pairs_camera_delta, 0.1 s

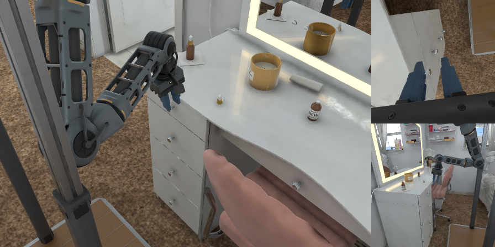R -44 -66 1150, 12 62 77, -76 56 -34, 27. Camera 1097, 2 -72 -69

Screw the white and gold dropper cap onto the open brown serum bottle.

position x=+16 y=-12 z=-8 rotation rx=-4.0 ry=-7.5 rz=-3.8 grip=+4
